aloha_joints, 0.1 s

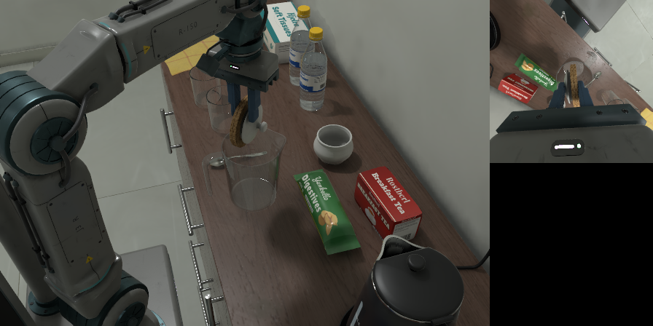R joints -39 -5 -5 97 0 88 -12, 360 193 1073, 0 0 -100, -71 71 0, 24. Torso joints 341. Camera 198 -484 1621, 16 70 -70, 96 -26 -4
[-0.674, -0.085, -0.094, 1.697, -0.007, 1.531, -0.206, 0.22, 0.341]

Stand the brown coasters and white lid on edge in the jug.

[-0.674, -0.064, -0.093, 1.687, -0.004, 1.521, -0.205, 0.16, 0.341]
